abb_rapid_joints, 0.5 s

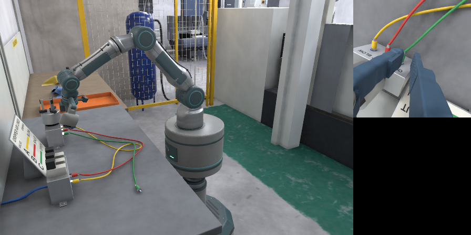R joints 1 33 86 -21 59 11, 646 -83 101, 4 -31 -95, 3 95 -30, 17. Torso joints 99. Base. Camera 768 1195 618, -44 -81 -38, -88 48 -1
MoveAbsJ [0.7,33.5,86.4,-20.9,58.9,11.4], vmax, fine, tool0;
g_MoveTo 17.4;
Set_torso [98.6];
Set_base [0.0,0.0,0.0];

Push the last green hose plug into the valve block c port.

MoveAbsJ [-11.4,24.4,103.5,-41.8,47.2,25.5], vmax, fine, tool0;
g_MoveTo 42.4;
Set_base [0.0,0.1,0.0];
